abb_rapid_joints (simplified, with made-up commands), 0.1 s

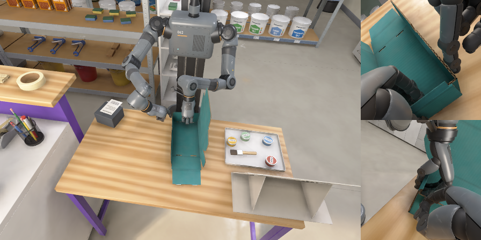R joints 49 34 -31 77 91 -95 -52, 570 -114 865, -24 -2 -97, -9 100 0, 0, tips 35 77 95, 29 105 123, 6 40 65, -13 38 59. L joints 32 13 -40 102 16 -105 60, 525 21 836, -32 -4 -95, -94 -14 32, 6, tips 14 -37 122, 25 -59 123, 6 -61 123, -14 -60 120. Torso joints 611. Base. Camera 1391 76 1752, -68 -6 -73, -13 99 3
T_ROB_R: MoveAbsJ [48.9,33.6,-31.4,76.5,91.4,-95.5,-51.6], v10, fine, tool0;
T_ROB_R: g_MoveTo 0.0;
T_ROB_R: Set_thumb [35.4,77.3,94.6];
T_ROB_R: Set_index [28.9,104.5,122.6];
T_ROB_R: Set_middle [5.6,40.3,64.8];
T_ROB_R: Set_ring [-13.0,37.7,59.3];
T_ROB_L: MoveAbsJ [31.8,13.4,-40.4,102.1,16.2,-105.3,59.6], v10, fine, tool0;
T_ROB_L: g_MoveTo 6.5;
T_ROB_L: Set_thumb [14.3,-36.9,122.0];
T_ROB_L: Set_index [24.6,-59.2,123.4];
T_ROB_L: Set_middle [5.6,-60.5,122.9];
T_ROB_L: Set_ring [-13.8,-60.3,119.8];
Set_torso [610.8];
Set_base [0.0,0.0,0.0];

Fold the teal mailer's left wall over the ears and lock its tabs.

T_ROB_R: MoveAbsJ [49.0,33.2,-32.1,77.0,91.1,-95.2,-51.1], v50, fine, tool0;
T_ROB_R: Set_thumb [35.3,77.2,94.8];
T_ROB_R: Set_index [30.9,120.4,115.6];
T_ROB_R: Set_middle [5.6,40.0,64.8];
T_ROB_R: Set_ring [-12.8,37.7,59.2];
T_ROB_L: MoveAbsJ [32.1,13.0,-40.4,101.5,16.6,-105.0,59.6], v30, fine, tool0;
T_ROB_L: g_MoveTo 0.0;
T_ROB_L: Set_thumb [23.4,-63.0,111.0];
T_ROB_L: Set_index [23.8,-45.3,117.7];
T_ROB_L: Set_middle [5.6,-53.1,119.8];
T_ROB_L: Set_ring [-13.9,-58.7,119.3];
